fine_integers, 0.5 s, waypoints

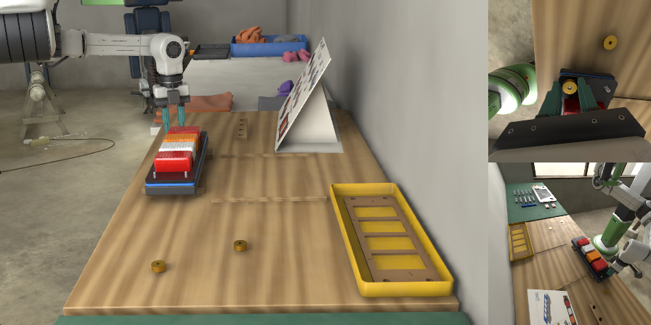R 419 538 73, 1 0 -100, 88 47 1, 32. Base. Camera 937 -939 533, -20 92 -35, 98 20 -3
41917,53821,7333,16216,26873,78,3170,0,0,0

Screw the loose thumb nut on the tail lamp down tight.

41940,53868,7411,-1665,31335,22,3170,44,-26,-2
